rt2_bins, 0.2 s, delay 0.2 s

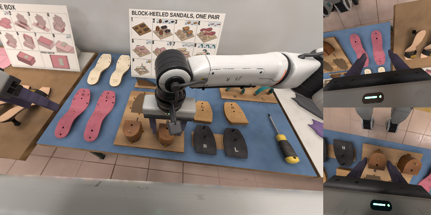R 330 -6 58, 0 0 -100, 4 100 0, 76. L 357 400 148, 27 -1 -96, 6 100 0, 85. Head 3 55. Camera 142 3 468, 57 3 -82, 5 -100 0

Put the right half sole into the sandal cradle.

0 128 128 137 128 128 128 104 128 128 128 128 128 128 86 128 128
